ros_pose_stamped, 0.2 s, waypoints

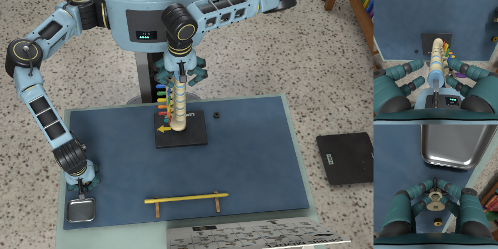R 550 -256 27, -10 -2 -99, 18 -98 0, 5, tips 19 -11 128, 19 10 128, -19 15 130, -19 -16 130. L 396 49 297, 0 1 -100, 1 -100 -1, 38, tips 18 27 112, 19 -27 111, -19 -28 112, -19 27 112. Base. Camera 1106 1 1219, -53 5 -85, 8 100 1
right_pose: {position: {x: 0.5499, y: -0.2558, z: 0.0266}, orientation: {x: 0.995, y: 0.090, z: -0.051, w: 0.005}}
right_gripper: {position: 0.0046}
right_thumb: {thumb_x: 0.0187, thumb_y: -0.0113, thumb_z: 0.1285}
right_index: {index_x: 0.0186, index_y: 0.0095, index_z: 0.1281}
right_middle: {middle_x: -0.0186, middle_y: 0.0154, middle_z: 0.1302}
right_ring: {ring_x: -0.0186, ring_y: -0.0161, ring_z: 0.1304}
left_pose: {position: {x: 0.3959, y: 0.0493, z: 0.2975}, orientation: {x: -1.000, y: -0.006, z: 0.000, w: 0.005}}
left_gripper: {position: 0.0383}
left_thumb: {thumb_x: 0.0185, thumb_y: 0.0274, thumb_z: 0.1117}
left_index: {index_x: 0.0186, index_y: -0.0271, index_z: 0.1114}
left_middle: {middle_x: -0.0186, middle_y: -0.0277, middle_z: 0.1120}
left_ring: {ring_x: -0.0186, ring_y: 0.0275, ring_z: 0.1117}
base: {forward: 0.0000, left: 0.0000, turn_left: 0.000}

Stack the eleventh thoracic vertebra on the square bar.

right_pose: {position: {x: 0.5498, y: -0.2558, z: 0.0266}, orientation: {x: 0.995, y: 0.090, z: -0.051, w: 0.005}}
right_gripper: {position: 0.0000}
right_thumb: {thumb_x: 0.0187, thumb_y: -0.0003, thumb_z: 0.1235}
right_index: {index_x: 0.0186, index_y: -0.0073, index_z: 0.1197}
right_middle: {middle_x: -0.0186, middle_y: -0.0093, middle_z: 0.1177}
right_ring: {ring_x: -0.0186, ring_y: 0.0085, ring_z: 0.1180}
left_gripper: {position: 0.0384}
left_thumb: {thumb_x: 0.0185, thumb_y: 0.0276, thumb_z: 0.1118}
left_index: {index_x: 0.0186, index_y: -0.0270, index_z: 0.1114}
left_middle: {middle_x: -0.0186, middle_y: -0.0274, middle_z: 0.1115}
left_ring: {ring_x: -0.0186, ring_y: 0.0288, ring_z: 0.1118}
base: {forward: 0.0002, left: 0.0000, turn_left: 0.000}
